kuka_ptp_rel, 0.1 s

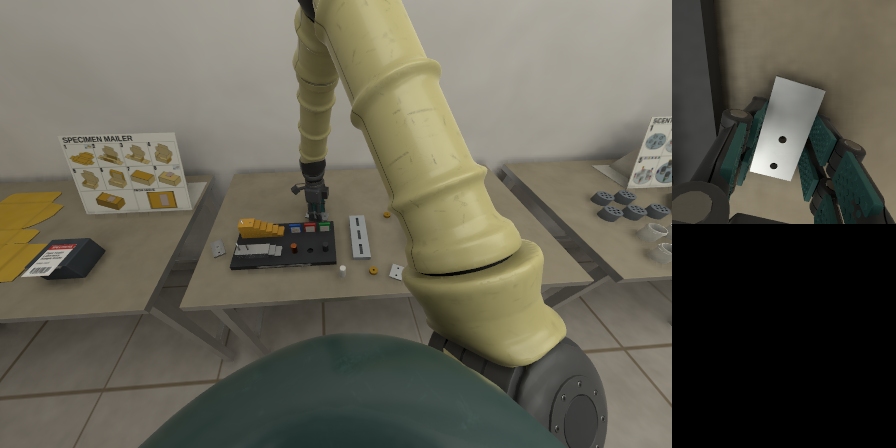R joints 131 1 -5 105 7 -26 119, 727 -273 19, 0 0 -100, 77 -64 0, 39. Torso joints 655. Base. Head -28 47. Camera 120 -38 653, 60 -32 -73, -47 -88 0

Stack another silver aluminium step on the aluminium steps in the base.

PTP_REL {A1 0.43, A2 0.24, A3 0.13, A4 0.14, A5 -0.62, A6 -0.24, A7 -1.04}
GRIP(27.9)
